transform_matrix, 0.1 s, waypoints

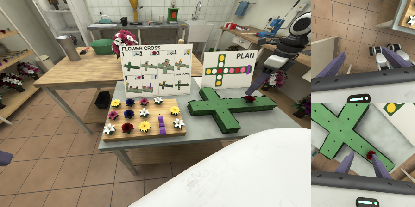R 293 -633 106, 1 0 -100, 17 -99 0, 62. L 352 308 175, 0 0 -100, 0 -100 0, 128. Base. Head -26 46. Camera 142 -35 427, 62 -30 -73, -44 -90 0
right matrix: 0.986 0.166 0.006 0.293 0.166 -0.986 -0.003 -0.633 0.006 0.004 -1.000 0.106; gripper: 0.062
left matrix: 1.000 0.001 -0.001 0.352 0.001 -1.000 0.001 0.308 -0.001 -0.001 -1.000 0.175; gripper: 0.128
base: 0.000 0.000 0.000
head: -0.452 0.811

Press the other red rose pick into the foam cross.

right matrix: 0.987 0.158 -0.003 0.298 0.158 -0.987 0.002 -0.604 -0.003 -0.002 -1.000 0.108; gripper: 0.063
left matrix: 1.000 0.001 0.000 0.352 0.001 -1.000 0.000 0.309 0.000 0.000 -1.000 0.175
head: -0.437 0.811
